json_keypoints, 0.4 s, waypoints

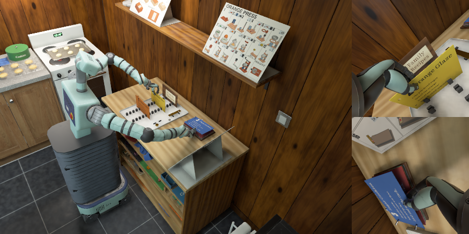R 693 -415 54, 91 42 -6, -1 -11 -99, 0, tips 12 33 104, 16 43 105, 4 43 105. L 634 44 126, 10 -9 -99, -99 -6 -9, 8, tips 12 -29 105, 18 -49 106, 3 -50 105. Base. Camera -251 -1481 1391, 44 62 -65, 83 -56 3
{"right": {"points": [584.3, -465.0, 61.1, 693.3, -414.0, 63.9, 693.0, -416.2, 44.1], "thumb": [11.7, 33.2, 104.1], "index": [16.3, 42.9, 105.2], "middle": [3.7, 43.2, 105.3]}, "left": {"points": [621.8, 55.4, 245.0, 619.8, 43.4, 124.8, 647.6, 45.2, 127.4], "thumb": [12.4, -29.0, 104.7], "index": [18.1, -49.3, 106.0], "middle": [3.1, -49.8, 105.3]}, "base": [0.0, 0.0, 0.000]}

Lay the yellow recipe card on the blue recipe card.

{"right": {"points": [584.3, -466.1, 60.2, 693.4, -415.0, 64.5, 693.1, -417.5, 42.2], "thumb": [11.9, 30.2, 104.0], "index": [15.6, 45.4, 105.3], "middle": [3.7, 46.8, 105.2]}, "left": {"points": [621.7, 55.0, 244.9, 623.9, 43.2, 125.1, 643.7, 44.6, 127.0], "thumb": [12.9, -37.8, 103.9], "index": [17.7, -40.1, 104.6], "middle": [3.0, -43.0, 105.3]}, "base": [-0.3, 0.0, 0.000]}
